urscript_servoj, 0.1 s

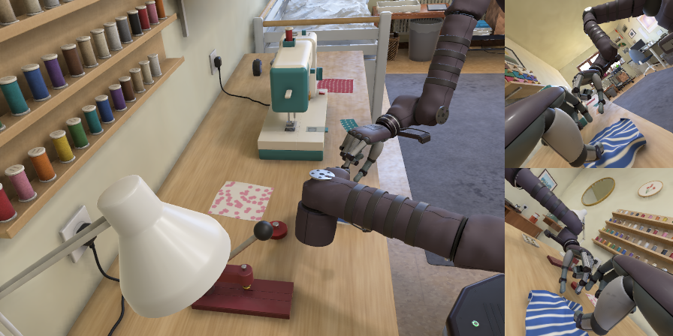R joints 8 41 12 125 -42 -47 -12, 634 -23 83, 45 45 -77, 55 55 64, 24, tips 15 14 139, 15 70 141, 6 35 80, -9 32 70, -22 32 63. L joints 36 85 77 62 -21 73 -87, 655 34 60, -11 -64 -76, 13 75 -64, 23, tips 15 -14 140, 15 -70 140, 7 -35 80, -9 -32 70, -22 -32 63. Torso joints 461. Camera 677 841 674, 20 -81 -55, -98 -18 -8
servoj([0.1403, 0.7117, 0.2120, 2.1882, -0.7274, -0.8169, -0.2035]) # right
rq_move(202) # right
set_thumb([0.015, 0.014, 0.139]) # right
set_index([0.015, 0.070, 0.141]) # right
set_middle([0.006, 0.035, 0.080]) # right
set_ring([-0.009, 0.032, 0.070]) # right
set_little([-0.022, 0.032, 0.063]) # right
servoj([0.6243, 1.4884, 1.3407, 1.0887, -0.3664, 1.2798, -1.5183]) # left
rq_move(203) # left
set_thumb([0.015, -0.014, 0.140]) # left
set_index([0.015, -0.070, 0.140]) # left
set_middle([0.007, -0.035, 0.080]) # left
set_ring([-0.009, -0.032, 0.070]) # left
set_little([-0.022, -0.032, 0.063]) # left
set_torso([0.461])

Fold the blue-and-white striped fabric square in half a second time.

servoj([0.2624, 0.8056, 0.1990, 1.9957, -1.3273, -0.7909, 0.1447]) # right
set_index([0.014, 0.070, 0.140]) # right
set_middle([0.006, 0.035, 0.079]) # right
set_ring([-0.009, 0.032, 0.071]) # right
servoj([0.6243, 1.4871, 1.3411, 1.0891, -0.3655, 1.2800, -1.5163]) # left
